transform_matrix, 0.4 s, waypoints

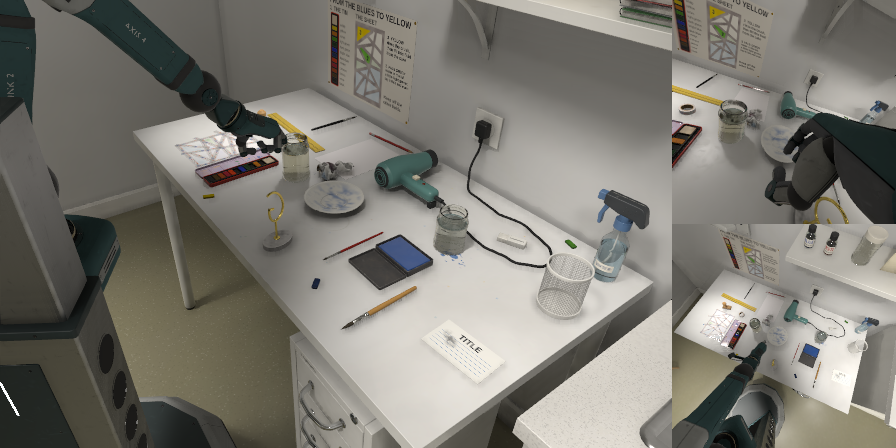R 367 -360 162, 33 7 -94, 22 -97 0, 13, tips 18 27 106, 17 67 108, 6 44 74. Base. Camera -684 -463 717, 81 -5 -58, -6 -100 1
matrix: 0.918 0.224 0.327 0.367 0.212 -0.975 0.072 -0.360 0.335 0.003 -0.942 0.162; gripper: 0.013; thumb: 0.018 0.027 0.106; index: 0.017 0.067 0.108; middle: 0.006 0.044 0.074
base: 0.000 0.000 0.000

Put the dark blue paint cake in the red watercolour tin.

matrix: 0.951 -0.070 0.301 0.222 -0.067 -0.998 -0.020 -0.414 0.302 -0.001 -0.953 0.162; index: 0.018 0.067 0.108; middle: 0.006 0.044 0.075
